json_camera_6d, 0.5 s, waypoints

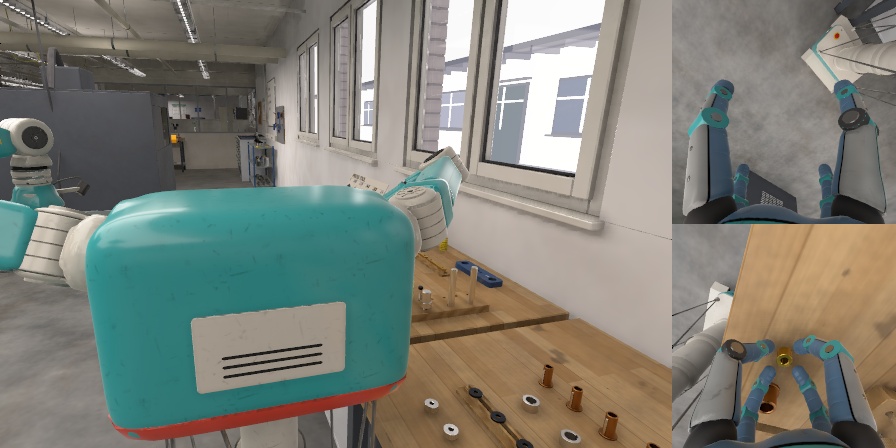R 38 231 1094, 0 97 25, 100 2 -8, 32, tips 0 -23 123, 23 0 123, 0 22 123, -22 0 123. L -576 46 770, -1 97 26, 96 -6 26, 126, tips 0 73 123, 73 0 123, 0 -73 123, -73 0 123. Base. Camera 529, 1 -97 -26
{"right": {"position": [0.038, 0.231, 1.094], "rotation": [0.079, -0.254, 0.964, 0.997, 0.017, -0.077], "gripper": 0.032, "thumb": [0.000, -0.023, 0.123], "index": [0.023, 0.000, 0.123], "middle": [0.000, 0.022, 0.123], "ring": [-0.022, 0.000, 0.123]}, "left": {"position": [-0.576, 0.046, 0.770], "rotation": [-0.264, -0.252, 0.931, 0.964, -0.059, 0.258], "gripper": 0.126, "thumb": [0.000, 0.073, 0.123], "index": [0.073, 0.000, 0.123], "middle": [0.000, -0.073, 0.123], "ring": [-0.073, 0.000, 0.123]}, "base": [0.000, 0.000, 0.000]}

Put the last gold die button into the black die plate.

{"right": {"position": [0.039, 0.235, 1.095], "rotation": [0.079, -0.254, 0.964, 0.997, 0.017, -0.078], "gripper": 0.024, "thumb": [0.000, -0.018, 0.123], "index": [0.019, 0.000, 0.123], "middle": [0.000, 0.018, 0.123], "ring": [-0.018, 0.000, 0.123]}, "left": {"position": [-0.576, 0.046, 0.770], "rotation": [-0.264, -0.251, 0.931, 0.964, -0.059, 0.258], "gripper": 0.126, "thumb": [0.000, 0.073, 0.123], "index": [0.073, 0.000, 0.123], "middle": [0.000, -0.073, 0.123], "ring": [-0.073, 0.000, 0.123]}, "base": [0.000, 0.000, 0.000]}
